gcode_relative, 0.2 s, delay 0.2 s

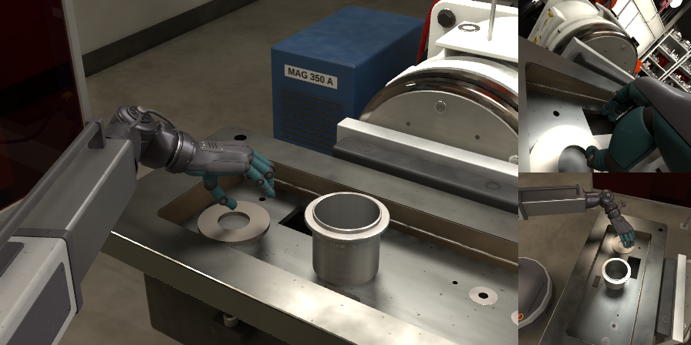R 814 256 56, 29 -24 -93, 71 -59 38, 48, tips 15 16 122, 21 79 123, 4 79 123, -12 80 119, -27 81 106. Camera 14 -394 704, 68 53 -51, 60 -80 -4

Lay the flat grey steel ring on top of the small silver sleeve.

G91 G1 X6.0 Y-8.9 Z-11.0 A0.0 B0.0 C0.0 S48.4
